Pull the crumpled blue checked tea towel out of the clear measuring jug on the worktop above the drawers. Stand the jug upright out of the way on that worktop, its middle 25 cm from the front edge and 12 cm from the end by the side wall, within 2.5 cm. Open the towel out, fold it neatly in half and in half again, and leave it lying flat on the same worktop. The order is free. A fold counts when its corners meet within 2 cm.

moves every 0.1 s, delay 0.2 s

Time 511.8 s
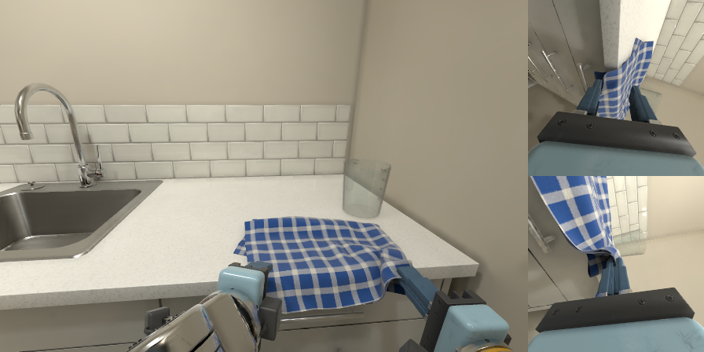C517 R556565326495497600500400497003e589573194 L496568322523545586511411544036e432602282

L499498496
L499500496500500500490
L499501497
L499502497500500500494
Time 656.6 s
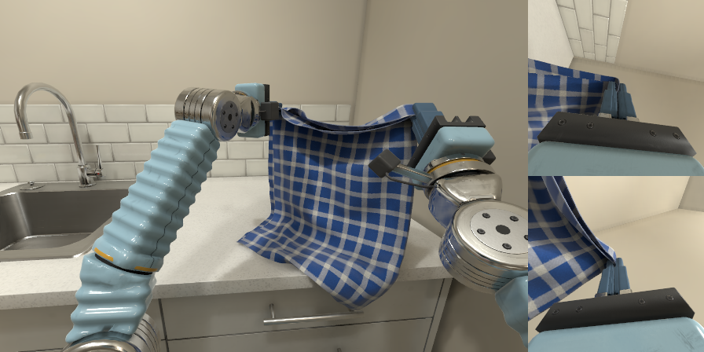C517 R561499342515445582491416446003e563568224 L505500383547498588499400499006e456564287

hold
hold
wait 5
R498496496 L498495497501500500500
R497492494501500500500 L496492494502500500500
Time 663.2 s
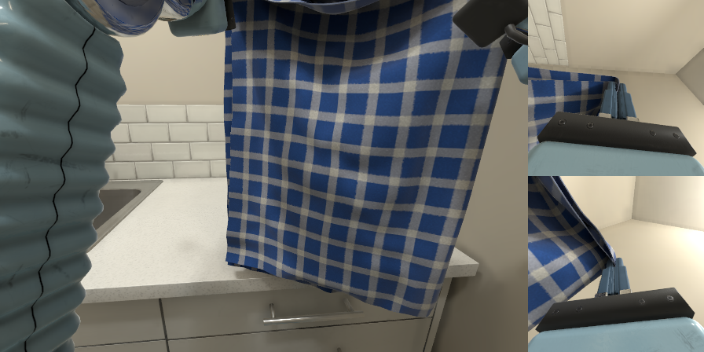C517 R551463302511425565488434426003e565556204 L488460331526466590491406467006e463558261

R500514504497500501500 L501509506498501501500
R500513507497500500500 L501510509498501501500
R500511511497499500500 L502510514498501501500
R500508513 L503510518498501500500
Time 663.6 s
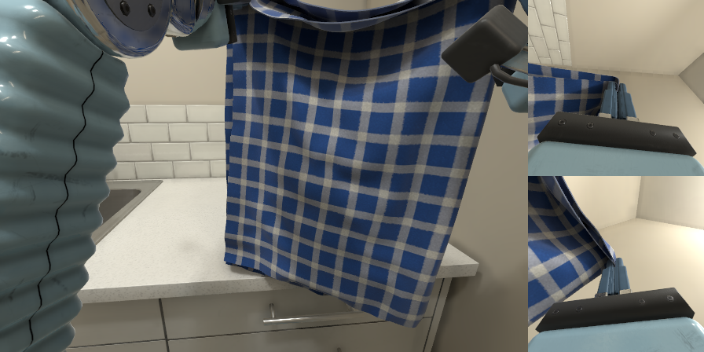C517 R551469304512427568488431428003e567557202 L489464333527469591491405470006e461559261

R500507515498499501500e499506513 L504510522498502500500
R500506516498500501500e498506514 L504510524498502501500
R500506517498500500500 L504510523498502501500
R500506517498500500500 L504510523498502501500
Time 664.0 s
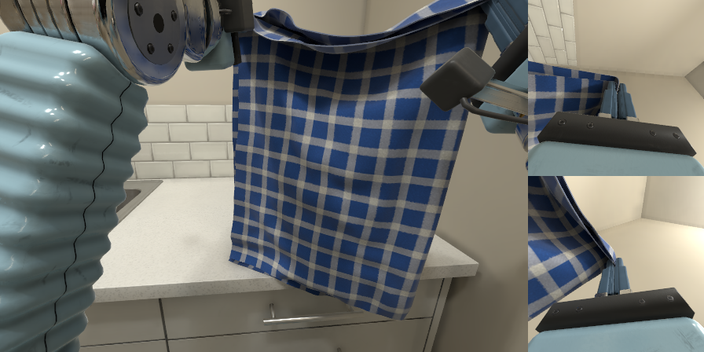C517 R552472309511430570490429431003e567558206 L490469342529472591491404473006e459560264

R501506517498500500500 L504510524498502500500
R501505516498499500500 L504509524498502500500
R501506516498499500500 L504510523498502501500
R501507516498500501500 L505511523498502501500
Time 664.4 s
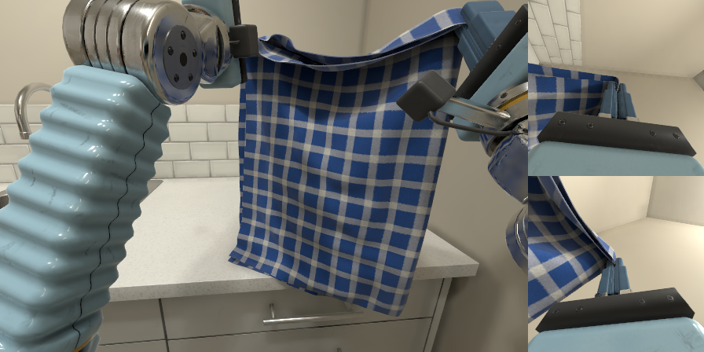C517 R552475317511432572490427433003e565560212 L492474352531475591491403476006e458561269

R502509517498500501500 L505512523498502501500
R503511518497500500500 L506514523497502501500
R508514519496501500500 L509517523496503502500
R509517519496501501500 L511519523495504502500
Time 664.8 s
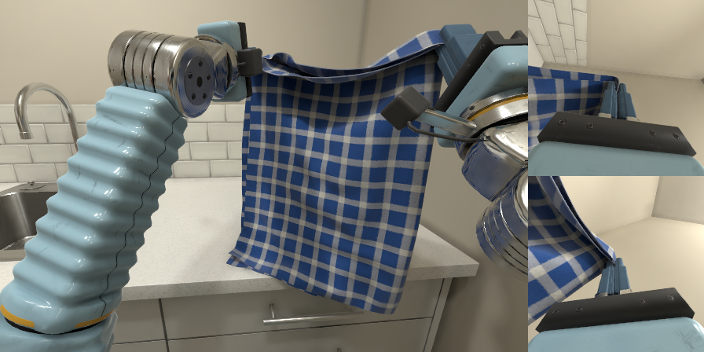C517 R552479324511434574491425435003e563562216 L494479361534478591492403479006e457562274

R511520520495501501500 L512520523494504502500
R511522521495501501500 L513522523494504503500
R512522521495501501500 L514523523493504503500
R512523521495501501500 L514523523493504503500
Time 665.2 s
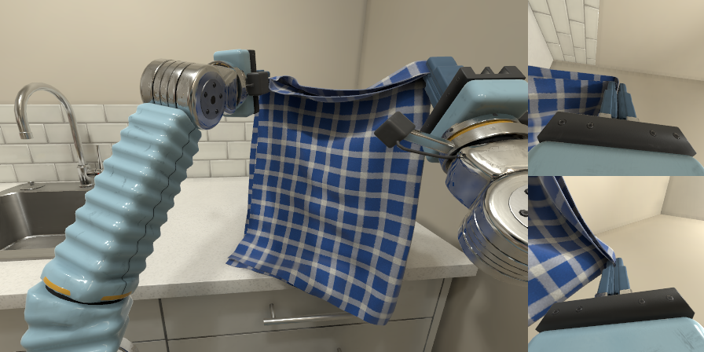C517 R556487332513439578490421440003e563565220 L498487371540485591494401487006e456562280

R512522520495501501500 L513522521493503503500
R512523519495502501500 L512522520494503503500
R511523518495502501500 L512523519494503503500
R511523518495502501500 L512523519494504503500
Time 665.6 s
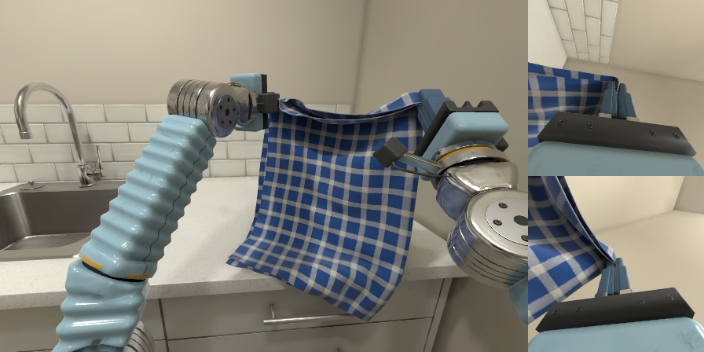C517 R561496341515445582491417446003e563568224 L504497381545496589498400496006e456563286

R511523518495502501500 L512524518494504504500
R511523517494502501500 L511523518494504504500
R511524517494501501500 L511523517494503503500
R511523516495501501500 L511523517494503503500
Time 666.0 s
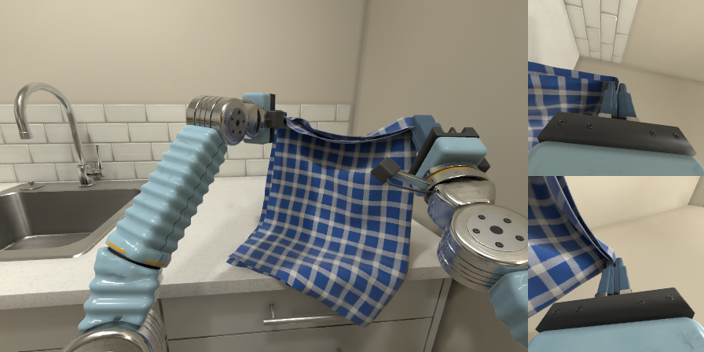C517 R566506349518451585490413452003e562571228 L509507389549505587503400504006e456564291

R510521515496502501500 L510521515495503503500
R508518512496502501500 L508517513495503503500
R506512508497501501500 L506512509
R504507505 L504506505498501501500
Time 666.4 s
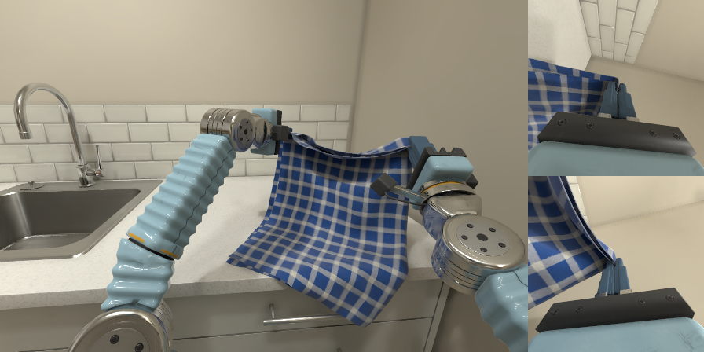C517 R570516356520457588491410458003e561574231 L513517396553514584507401512006e457565297

R502503502 L501502502499500501500
hold
hold
hold
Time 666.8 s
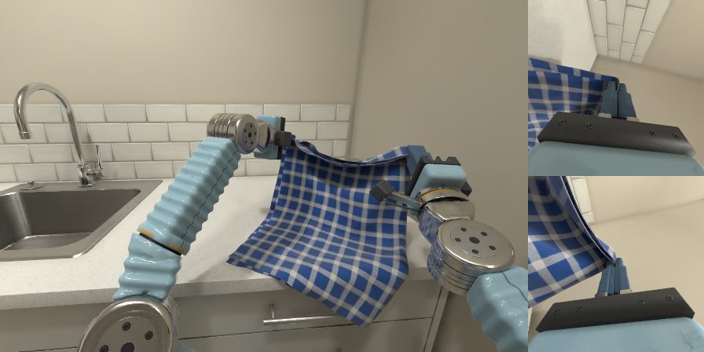C517 R572519358521459589491409460003e560575232 L515520398554517583509402515006e458565298

hold
hold
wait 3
R499496498 L499495499501500500500
R498493497501500499500 L499491498502500499500
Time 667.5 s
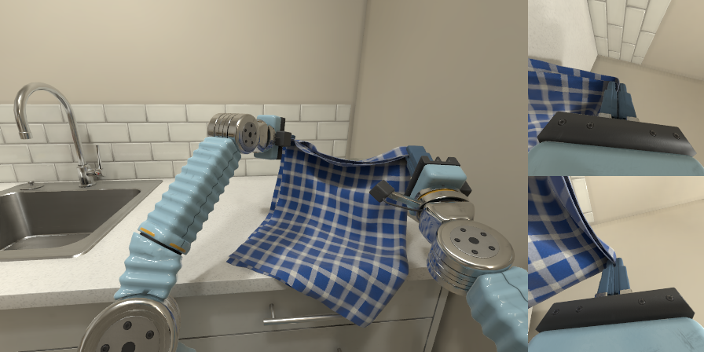C517 R572519358521459589491409460003e560575232 L515520398553517583509402515006e458565298

R496487495503500499500 L499485498503499498500
R494483493504500499500 L499480498505498497500
R493479492505499499500 L498474498506498496500
R492476491506499499500 L498471498507498495500
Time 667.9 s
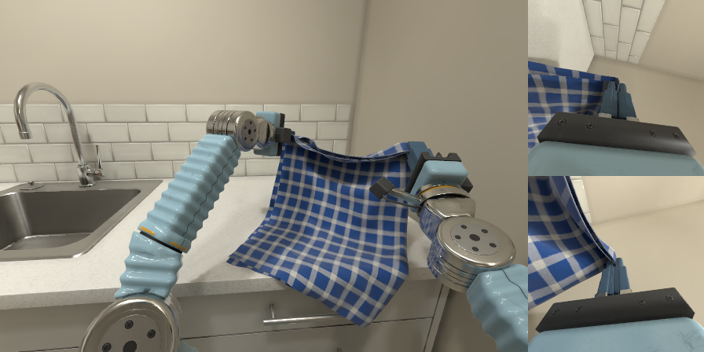C517 R571515357521456587490410457003e559574233 L515515398553513584507401511006e459564298

R492475491507499499500 L498469498508498495500
R491474490507499499500 L498468498508498495500
R491473490507499498500 L497469498508498496500
R492474491506499498500 L498470498507498496500
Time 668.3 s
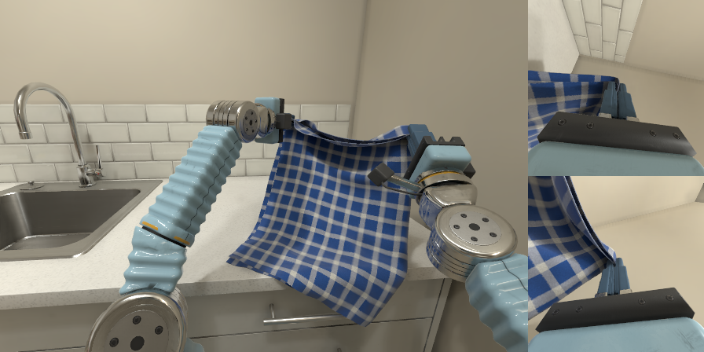C517 R568506354519449584490414450003e556574234 L514504398551501586500400501006e461562298

R494479492505499499500 L498475498507498496500
R495484493505499499500 L499480498505498497500
R497491495 L499488498
R498497498501500500500 L499495499
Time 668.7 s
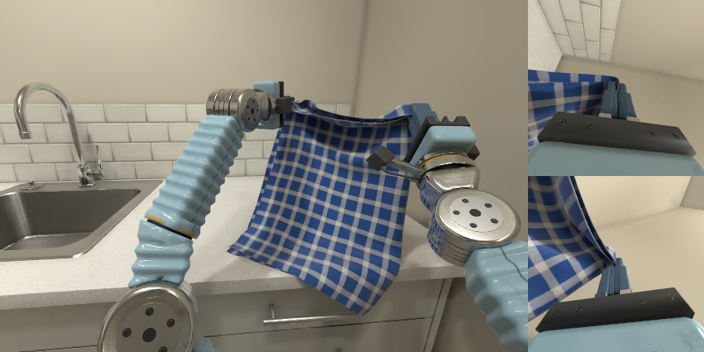C517 R565497351516442580489418444003e552574237 L513494398549492587496400493006e464560299

R500502500 L500504500500500500500
R502508502498501500500 L500511501498501501500
R505515504496501501500 L501518502495502503500
R505519505495501501500 L502523503493502504500
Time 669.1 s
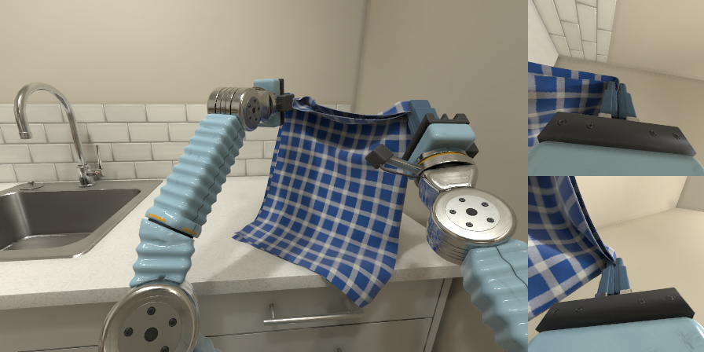C517 R565499352517443580489418444003e552574237 L513495398549492587496400493006e464560299

R506522507494501501500 L503526504492502505500
R506523507494501501500 L503527504492502504500
R506523507494501501500 L502528503493503504500
R506522506494501502500 L503528503493503504500
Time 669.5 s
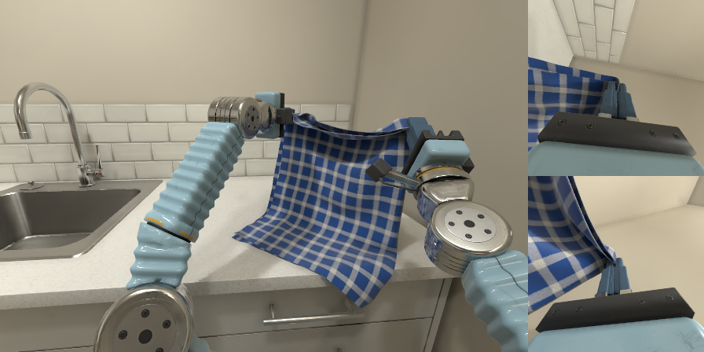C517 R567507355518449584489414450003e556575235 L515506400551503586502400503006e462562299

R504519506494501502500e505503500 L502524503493502504500
R504516505495501501500e504504501 L502520502494501504500
R504512503e502503501 L501514501496501503500
R502507502498500500500e500501501 L500509501497501502500
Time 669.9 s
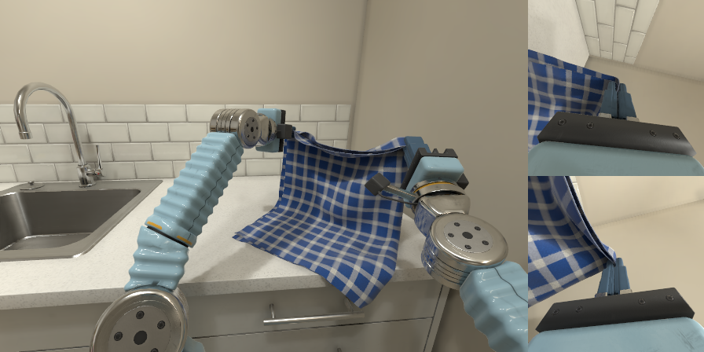C517 R570516358521456587490410457003e559576234 L516516401553514584507401512006e460564300

R500503500 L500504500
hold
hold
R500498499
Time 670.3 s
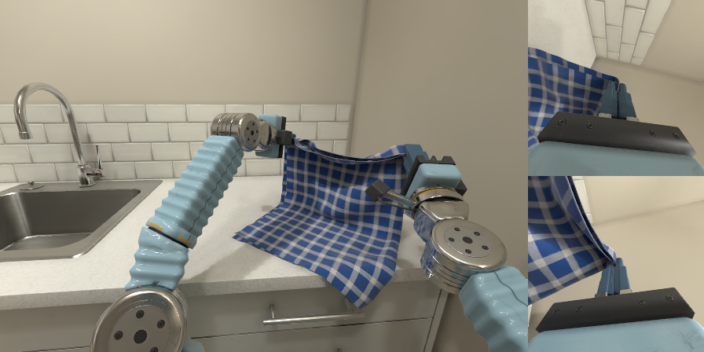C517 R570518359521458588490409459003e560576234 L516520402554517583509401514006e460564301

hold
hold
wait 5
Re493494498
Re490489496
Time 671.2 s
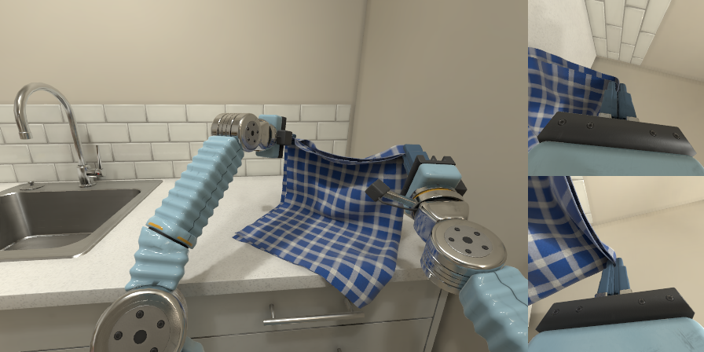C517 R570518359521458588490409459003e560576234 L516519402554517583509401514006e460564301

R499498498e488487496
Re489489496
Re488490497
Re487491498 L499498499
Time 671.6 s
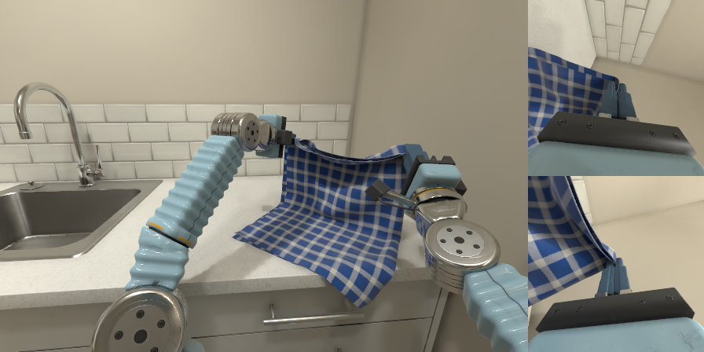C517 R570518359521457588490410458003e556571232 L516519402554517583509401514006e460564301

Re486492499
Re486493499
hold
hold
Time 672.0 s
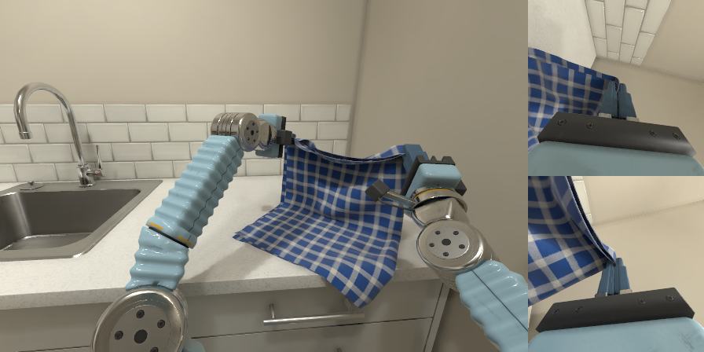C517 R570518359521457588490410459003e551568231 L516519402554517583509401514006e460564301

hold
hold
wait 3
R499501497 L498500494500499500500
R499504495499499500500 L496503489499498501500
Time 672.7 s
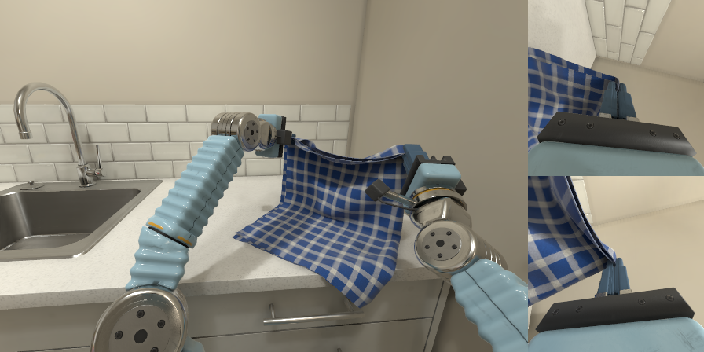C517 R570518359521458588490409459003e550567231 L516519402554517583509401514006e460564301

R499508492 L493506481499497501500
R498511490498498500500e508490485 L491510475499496501500
R496516488498497501500e510489482 L488514467499494500500e483507466
R496518485498497501500 L486516462498494501500e483508460
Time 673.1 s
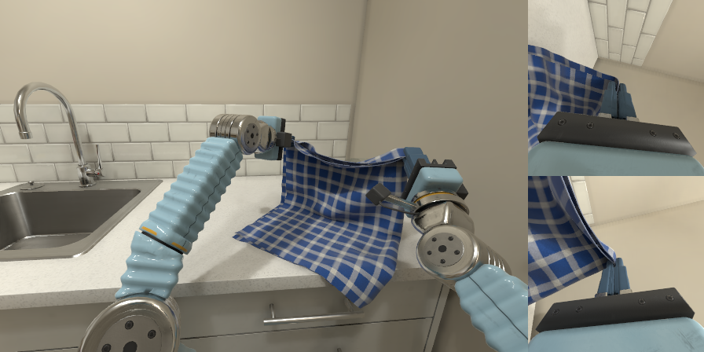C517 R570521357520458589491409459003e553564226 L514521397551518584509402515006e456565293

R496520485498497500500 L485517460498494501500e486508457
R496521484497496500500 L485517459498493501500e489509455
R496523483497496500500 L486519458498493501500e492511454
R495523481498496500500 L488519458498493501500e494512455
